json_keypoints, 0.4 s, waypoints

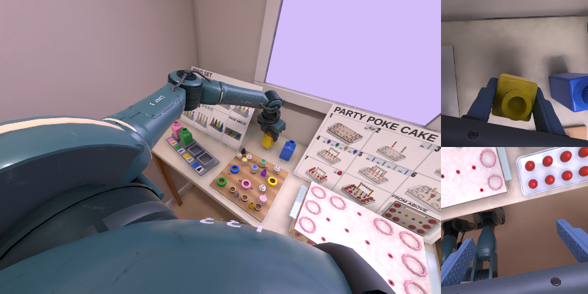R 301 -361 293, 0 0 -100, 0 -100 0, 110. L 642 181 75, 32 -9 -94, -28 -96 0, 45. Base. Head 38 46. Camera 93 50 533, 55 43 -72, 62 -79 0
{"right": {"points": [300.7, -360.8, 412.6, 300.7, -295.8, 292.6, 300.6, -425.8, 292.6]}, "left": {"points": [602.8, 192.4, 187.7, 632.7, 150.2, 74.7, 650.7, 212.4, 74.8]}, "base": [0.0, 0.0, 0.000], "head": [0.664, 0.804]}

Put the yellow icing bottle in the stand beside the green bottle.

{"right": {"points": [300.3, -361.0, 412.7, 300.3, -295.9, 292.7, 300.3, -425.9, 292.7]}, "left": {"points": [597.9, 197.7, 267.0, 629.0, 159.3, 154.0, 644.7, 213.8, 154.0]}, "base": [0.0, -0.2, 0.000], "head": [0.662, 0.804]}
